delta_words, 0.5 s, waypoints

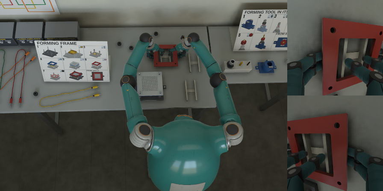R 276 1757 898, -37 93 -1, 93 37 3, 40, tips 0 -29 146, 12 28 146, -12 28 146. L 163 1758 894, 38 93 1, 93 -38 4, 40, tips 0 29 145, 12 -28 147, -12 -28 147. Base. Camera 1784, 4 94 33, 100 -4 0

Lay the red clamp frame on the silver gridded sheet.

R left 3 up 12 tipaway 0 close 1t500500500i500499500m500500500 L right 2 up 13 close 1i500500500m500500500 B500500500
